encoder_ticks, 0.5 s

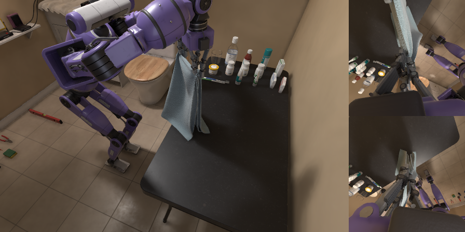R joints 145 60 -76 78 -70 106 -79, 642 -89 402, 6 4 -100, -74 -67 -7, 3. L joints 148 60 -72 97 116 -108 26, 532 36 402, 5 4 -100, -74 -67 -6, 0. Torso joints 304. Camera 811 -735 833, -26 64 -72, 93 38 0
3701,2736,1181,2934,1248,3253,1149,3,3728,2726,1229,3148,3366,816,2347,0,304

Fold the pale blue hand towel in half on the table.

3772,2800,1191,3068,1305,3269,1478,0,3770,2768,1255,3163,3385,772,2121,0,305
